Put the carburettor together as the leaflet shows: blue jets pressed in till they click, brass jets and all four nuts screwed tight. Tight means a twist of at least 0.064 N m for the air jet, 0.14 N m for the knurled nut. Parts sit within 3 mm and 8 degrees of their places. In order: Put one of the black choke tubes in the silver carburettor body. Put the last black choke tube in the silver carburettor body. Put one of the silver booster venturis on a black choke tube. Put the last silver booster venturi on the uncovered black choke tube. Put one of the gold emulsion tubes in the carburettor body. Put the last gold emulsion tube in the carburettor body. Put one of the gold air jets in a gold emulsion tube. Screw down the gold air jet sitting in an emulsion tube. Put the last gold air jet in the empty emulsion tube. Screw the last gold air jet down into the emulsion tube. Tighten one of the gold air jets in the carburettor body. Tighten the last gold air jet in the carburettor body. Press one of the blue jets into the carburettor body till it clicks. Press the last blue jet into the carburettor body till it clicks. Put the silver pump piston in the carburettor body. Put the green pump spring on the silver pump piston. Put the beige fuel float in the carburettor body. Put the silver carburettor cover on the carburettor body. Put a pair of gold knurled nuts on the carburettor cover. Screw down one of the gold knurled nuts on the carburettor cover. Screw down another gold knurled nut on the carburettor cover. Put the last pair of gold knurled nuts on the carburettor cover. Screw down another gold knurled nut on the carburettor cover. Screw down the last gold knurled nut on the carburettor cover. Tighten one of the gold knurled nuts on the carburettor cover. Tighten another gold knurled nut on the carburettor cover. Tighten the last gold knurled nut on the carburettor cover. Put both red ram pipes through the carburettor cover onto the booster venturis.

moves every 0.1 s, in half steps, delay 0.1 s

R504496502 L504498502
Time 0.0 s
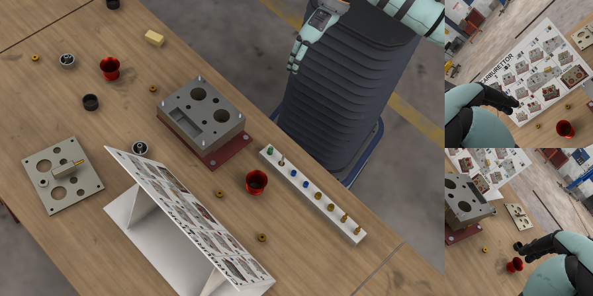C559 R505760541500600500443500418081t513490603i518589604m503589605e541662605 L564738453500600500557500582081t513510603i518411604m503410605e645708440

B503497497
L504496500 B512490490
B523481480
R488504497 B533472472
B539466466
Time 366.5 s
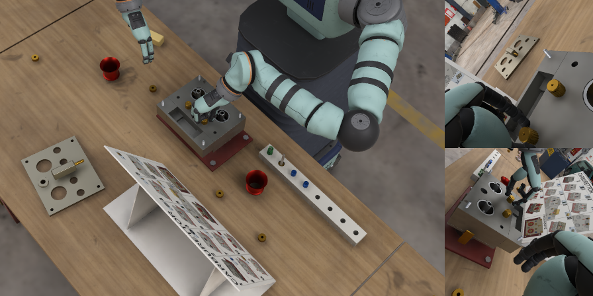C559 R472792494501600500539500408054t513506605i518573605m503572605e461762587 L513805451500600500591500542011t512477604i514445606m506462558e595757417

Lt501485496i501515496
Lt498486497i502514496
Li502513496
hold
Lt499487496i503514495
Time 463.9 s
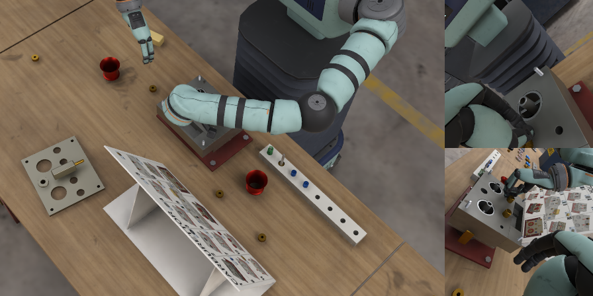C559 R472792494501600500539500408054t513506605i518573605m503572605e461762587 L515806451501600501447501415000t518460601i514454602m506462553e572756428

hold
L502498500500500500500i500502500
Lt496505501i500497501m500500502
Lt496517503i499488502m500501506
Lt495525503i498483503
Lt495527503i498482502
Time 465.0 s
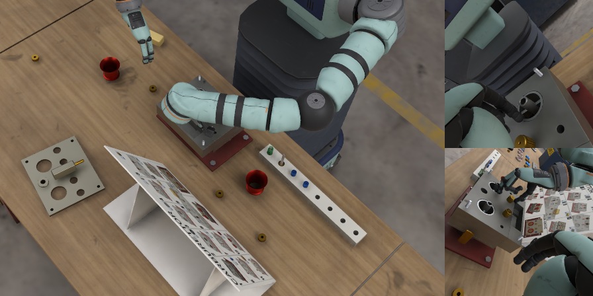C559 R472792494501600500539500408054t513506605i518573605m503572605e461762587 L515806451501600501446501416032t511493603i513433605m505464562e572756428

Lt502492501i500503500
Lt502490501i500504500
Lt502492501
hold
Lt501496500i500504500
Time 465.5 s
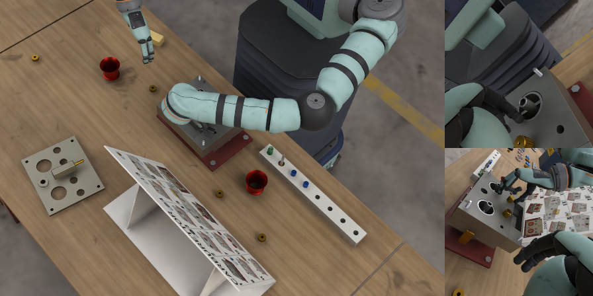C559 R472792494501600500539500408054t513506605i518573605m503572605e461762587 L515806451501600501446501416026t512487605i512435605m505464562e572756428

hold
Li501505500
Lt502496500
Lt502495500
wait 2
Lt502494499i500505499
hold
Lt502494499
hold
Lt502494500i500501500
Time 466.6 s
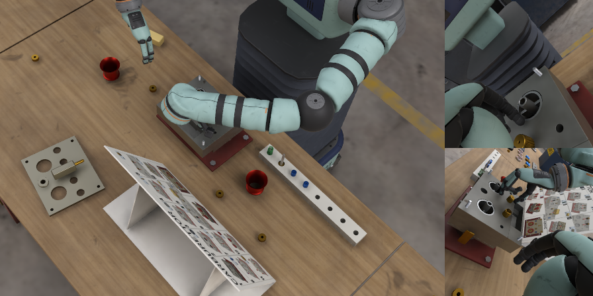C559 R472792494501600500539500408054t513506605i518573605m503572605e461762587 L515806451500600501446501416022t512486605i513439605m505464562e572756428

hold
L504500502t502493499i500500501
Lt502493499
Li500499500
hold
Li500498500
Lt503493499
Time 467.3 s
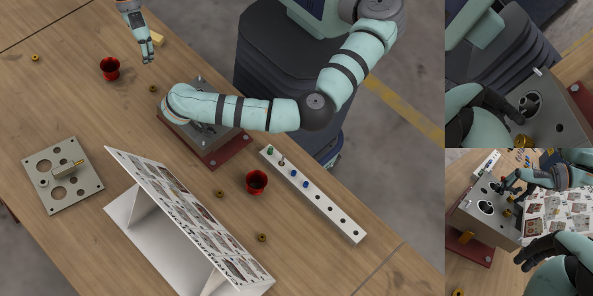C559 R472792494501600500539500408054t513506605i518573605m503572605e461762587 L515806451500600501446501416023t512486604i513438605m505464562e572756428

Li500498500
Lt503492499
Li500497500
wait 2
L504498502500494500500
L504498502500472500500
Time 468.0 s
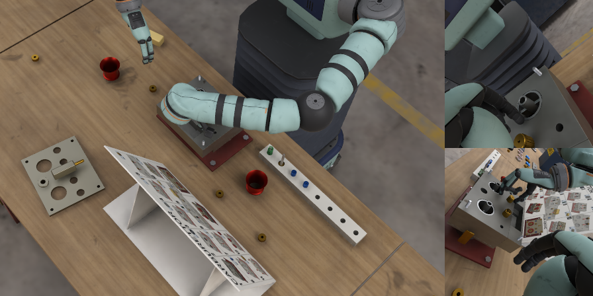C559 R472792494501600500539500408054t513506605i518573605m503572605e461762587 L515806451500600501446501416023t512486604i513437605m505464562e572756428

L504498502500448500500i499498501
L504496502500510500500i499499501
Lt506491500
Li499501500
Lt503492499i500501499
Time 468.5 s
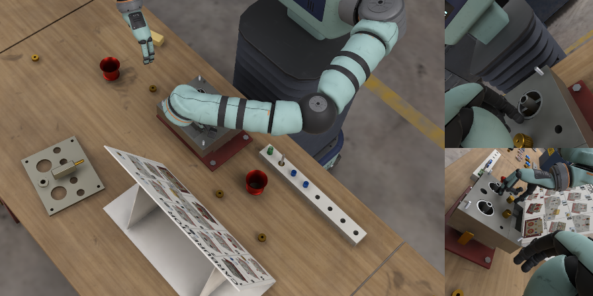C559 R472792494501600500539500408054t513506605i518573605m503572605e461762587 L515806451500600500450500413023t514485605i513435606m505464562e573756427

hold
L504498504500504500500i500501499
L504498504500518500500t501492498
L504498504500530500500
L504500504500532500500e480520518
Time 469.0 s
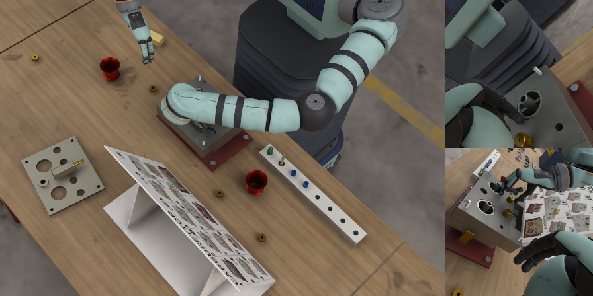C559 R472792494501600500539500408054t513506605i518573605m503572605e461762587 L515806451500600500442500418022t515485605i513437605m505464562e570755429

L504500504500522502500t499493499i500500501e487516513
Lt498493499e493500507
hold
Lt496494499i500499500
hold
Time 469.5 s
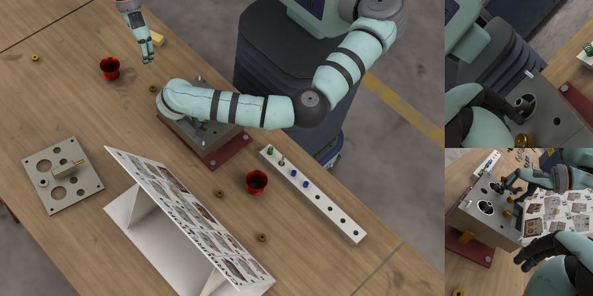C559 R472792494501600500539500408054t513506605i518573605m503572605e461762587 L515806451500600500433500426021t516484604i512437605m505464562e569756430

Lt495494499
Lt495494499i501499500
Lt496497500i501503501
Lt497497500i500502500
L502500502t499493499i501507499m500500499
Lt501491499i501507499m500500497
L502500500t500493499i500505499
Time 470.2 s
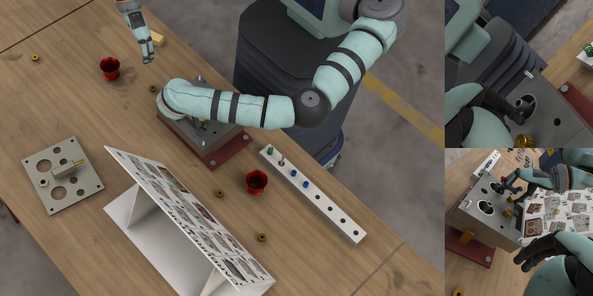C559 R472792494501600500539500408054t513506605i518573605m503572605e461762587 L515806451500600500433500426020t513484605i513440605m505464562e569756430

Lm500500497
Lm500500498
Lm500500498
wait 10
L502498500
hold
